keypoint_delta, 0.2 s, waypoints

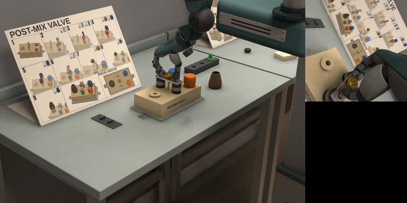R 58 620 1495, 10 97 21, -89 -1 46, 31, tips 16 24 124, 20 70 126, 4 70 125. Base. Camera 731, 1 43 90, 100 -1 0

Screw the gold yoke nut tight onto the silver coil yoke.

R501508476489486558510486530t500512498i500492498m500496499 B500500500
